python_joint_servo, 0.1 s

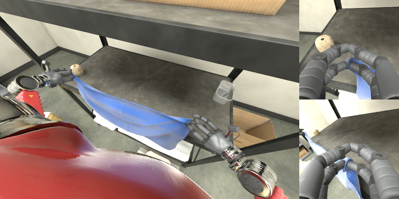R joints -18 41 -21 140 51 -26 91, 342 -65 1011, 57 79 -22, 69 -61 -39, 0, tips 18 -2 147, 18 6 149, -18 3 144, -18 -13 149. L joints -15 22 63 109 -119 63 -131, 341 693 1009, 86 25 -44, 21 -97 -14, 0, tips 18 4 146, 18 -5 148, -18 -9 144, -18 7 143. Torso joints 522. Head 25 54. Camera 85 30 1436, 53 24 -81, 42 -91 0
right.servo_j([-0.319, 0.716, -0.365, 2.450, 0.884, -0.462, 1.581])
right.gripper.move(0.000)
right.move_thumb(0.018, -0.002, 0.147)
right.move_index(0.018, 0.006, 0.149)
right.move_middle(-0.018, 0.003, 0.144)
right.move_ring(-0.018, -0.013, 0.149)
left.servo_j([-0.270, 0.387, 1.104, 1.908, -2.076, 1.094, -2.283])
left.gripper.move(0.000)
left.move_thumb(0.018, 0.004, 0.146)
left.move_index(0.018, -0.005, 0.148)
left.move_middle(-0.018, -0.009, 0.144)
left.move_ring(-0.018, 0.007, 0.143)
torso.move(0.522)
head.move(0.430, 0.949)

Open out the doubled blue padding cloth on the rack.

right.servo_j([-0.356, 0.621, -0.316, 2.442, 0.749, -0.486, 1.585])
right.move_thumb(0.018, 0.029, 0.124)
right.move_index(0.018, -0.041, 0.110)
right.move_middle(-0.018, -0.034, 0.116)
right.move_ring(-0.018, 0.034, 0.113)
left.servo_j([-0.240, 0.392, 1.062, 1.890, -2.077, 1.082, -2.285])
left.move_thumb(0.018, -0.028, 0.124)
left.move_index(0.018, 0.040, 0.110)
left.move_middle(-0.018, 0.027, 0.120)
left.move_ring(-0.018, -0.028, 0.118)
